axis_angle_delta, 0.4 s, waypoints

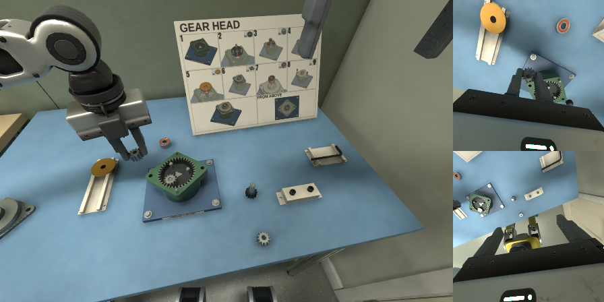R 311 -140 334, 0 0 -100, 0 -100 0, 110. L 372 191 109, 0 0 -100, 41 -91 0, 26. Base. Camera 118 -1 396, 66 0 -75, -1 -100 0

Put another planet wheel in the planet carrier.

right position: 0.0 0.0 -0.1
left position: -0.8 -6.8 -0.1; rotation: -0.51 0.03 0.86 0.9; gripper: 1.6
base: 0.0 0.0 0.0
